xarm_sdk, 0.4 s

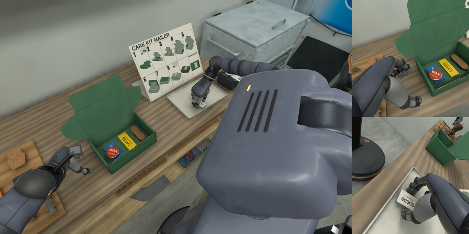R 459 -442 840, 0 0 -100, -3 100 0, 43, tips 15 17 124, 24 76 125, 7 75 125, -10 40 66, -22 39 60. L 483 173 981, -4 -41 -91, -100 8 1, 62, tips 15 -8 124, 21 -85 126, 4 -85 125, -13 -86 121, -28 -88 109. Base. Camera 83 173 1578, 42 -47 -78, -72 -70 4
right.set_servo_cartesian([458.9, -442.2, 839.5, -179.9, -0.1, -178.5])
right.set_gripper_position(383)
right.move_thumb(14.7, 17.5, 124.4)
right.move_index(23.5, 76.0, 125.3)
right.move_middle(6.7, 75.5, 125.2)
right.move_ring(-9.9, 40.3, 66.1)
right.move_little(-21.6, 38.9, 59.7)
left.set_servo_cartesian([482.7, 172.6, 980.7, 179.6, -24.1, -94.5])
left.set_gripper_position(551)
left.move_thumb(15.1, -8.1, 124.2)
left.move_index(21.1, -85.2, 125.6)
left.move_middle(3.8, -85.5, 125.3)
left.move_ring(-12.7, -85.5, 121.3)
left.move_little(-27.6, -87.6, 109.3)
base.move(0.0, 0.0, 0.0)

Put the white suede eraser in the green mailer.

right.set_servo_cartesian([458.9, -442.3, 839.7, -179.9, -0.1, -178.5])
right.set_gripper_position(263)
right.move_thumb(14.8, 23.8, 124.5)
right.move_index(23.5, 67.7, 125.3)
right.move_middle(6.7, 67.2, 125.2)
right.move_ring(-9.9, 40.4, 66.2)
right.move_little(-21.4, 38.8, 59.7)
left.set_servo_cartesian([482.8, 172.6, 980.7, 179.6, -24.1, -94.5])
left.set_gripper_position(553)
left.move_thumb(14.9, -7.8, 124.2)
left.move_index(21.1, -85.1, 125.6)
left.move_ring(-12.8, -85.7, 121.4)
base.move(0.1, 0.0, 0.0)
